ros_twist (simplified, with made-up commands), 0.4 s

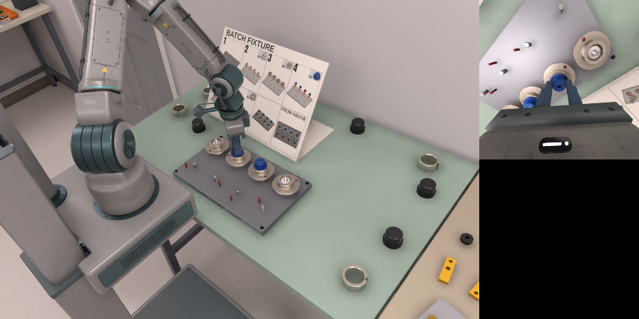R 395 -49 79, 0 1 -100, 58 81 1, 28. Base. Camera -169 -729 850, 47 56 -68, 68 -72 -12

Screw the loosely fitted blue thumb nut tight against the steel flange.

twist: {linear: {x: 0.000, y: 0.000, z: 0.000}, angular: {x: 0.01, y: -0.01, z: 0.00}}
gripper: {position: 0.041}
cmd_vel: {linear: {x: 0.000, y: 0.000}, angular: {z: 0.000}}
